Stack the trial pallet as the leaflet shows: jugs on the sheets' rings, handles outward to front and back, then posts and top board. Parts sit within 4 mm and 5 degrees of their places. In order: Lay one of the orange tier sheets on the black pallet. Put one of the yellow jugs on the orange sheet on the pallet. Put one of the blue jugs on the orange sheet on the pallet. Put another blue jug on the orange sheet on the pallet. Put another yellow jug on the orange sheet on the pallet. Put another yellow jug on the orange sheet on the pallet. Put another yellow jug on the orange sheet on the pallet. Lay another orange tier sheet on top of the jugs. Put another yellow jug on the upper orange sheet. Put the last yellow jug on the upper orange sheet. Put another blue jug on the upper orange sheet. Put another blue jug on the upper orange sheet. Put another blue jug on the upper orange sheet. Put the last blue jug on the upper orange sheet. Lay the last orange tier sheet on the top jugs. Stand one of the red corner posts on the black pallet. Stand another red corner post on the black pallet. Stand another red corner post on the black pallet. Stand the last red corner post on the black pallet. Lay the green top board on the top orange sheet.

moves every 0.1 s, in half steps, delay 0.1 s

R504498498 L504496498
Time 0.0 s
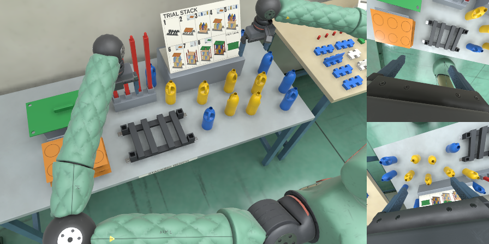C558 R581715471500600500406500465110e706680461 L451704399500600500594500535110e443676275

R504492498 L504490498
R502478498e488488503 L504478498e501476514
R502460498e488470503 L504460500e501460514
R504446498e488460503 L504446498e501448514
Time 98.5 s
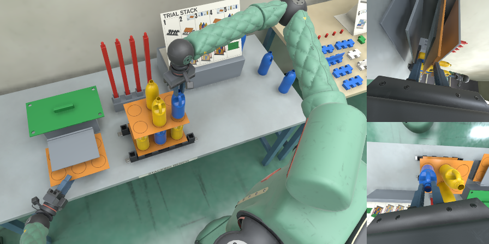C558 R503724420500600500420500440019e612673484 L391797359541500591500400500030e415713224

hold
hold
hold
R504504498
R504510496500498500500
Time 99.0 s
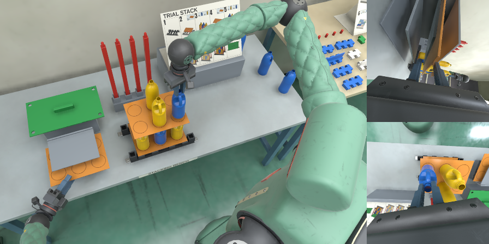C558 R504724420500600500420500440019e613673484 L391797359541500591500400500030e415713224

R504512496
R502510496
R502506498
hold
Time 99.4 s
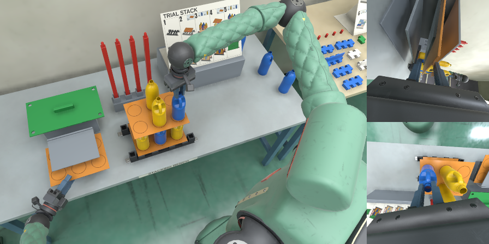C558 R504727419500600500420500440019e612674484 L391797359541500591500400500030e415713224

hold
R504498500500500500540
R504498500500500500540
R502498500500500502540
R502498500500500502540
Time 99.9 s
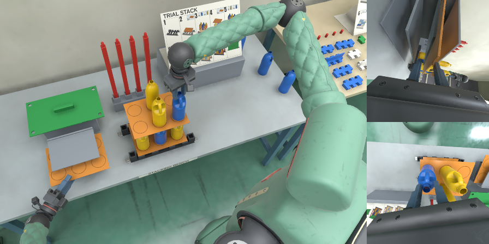C558 R504727419500600500420500440053e612674484 L391797359541500591500400500030e415713224

R504498500500500500537
hold
hold
hold
hold
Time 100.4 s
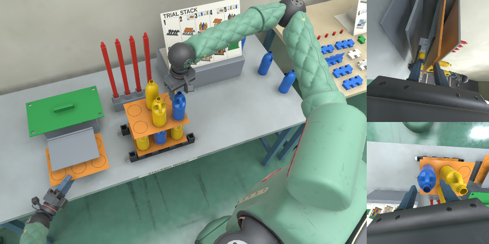C558 R504728419500600500420500440059e612674484 L391797359541500591500400500030e415713224

hold
hold
hold
R502488500e492494499
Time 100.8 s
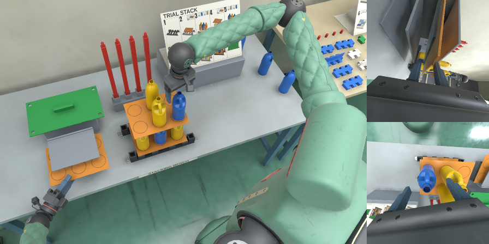C558 R504728419500600500420500440090e612674484 L391797359541500591500400500030e415713224

R502470500e494488498
R512454505500506500500e504484498
R529448514500514500500e522482499
R554456528500528500500e554488502
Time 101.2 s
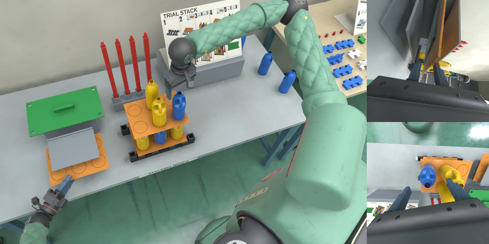C558 R505721420500600500418500442090e613671484 L391797359541500591500400500030e415713224

R579476543498544500500e584502504
R598496556498556500500e610510503
R606510559500558500500
R606516557500558500500
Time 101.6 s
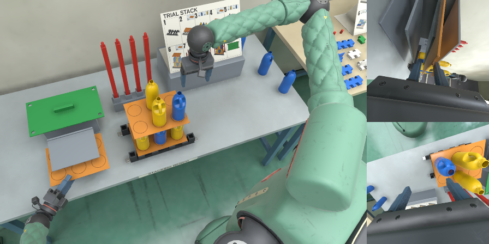C558 R525718431500600500403500477090e640671484 L391796359541500591500400500030e415713224

R606522557500560500500
R606526557500560498500e619532480
R606530555500560498500e616528472
R606532557500560500500
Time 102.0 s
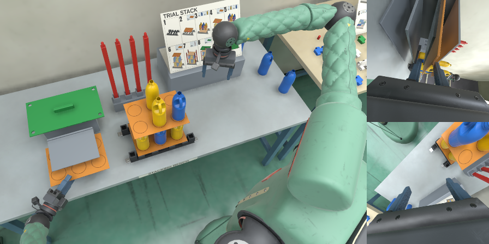C558 R544723442500600499401500516090e661676481 L391797359541500591500400500030e415713224

R606534557502558500500
R608534557502558498500
R606534555500558498500
R604536555500558500500
